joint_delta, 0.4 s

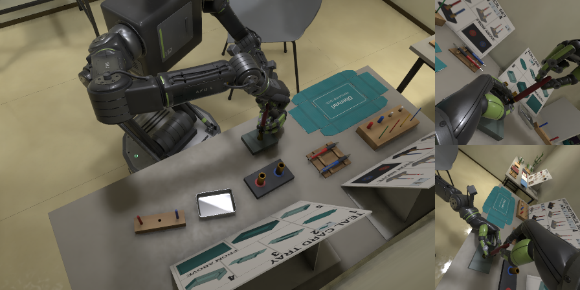R joints -60 144 72 99 113 -51 1, 486 -56 914, -1 0 -100, 53 85 0, 0, tips 18 36 124, 16 56 125, 7 46 62, -10 43 56, -22 42 51. L joints 25 25 -41 107 55 -19 72, 486 -54 819, 0 -100 0, -100 0 0, 4, tips 14 -36 124, 24 -55 125, 7 -56 125, -10 -43 56, -22 -41 51. Torso joints 231. Base. Camera 706 -637 1640, -30 45 -84, 81 59 3

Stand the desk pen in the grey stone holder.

R503502496490530499454501t497523490i505475488m500500500r500500499l500500500 L501500501502500498501496t503468485i497511495m498515492r500500500l501500501 T498
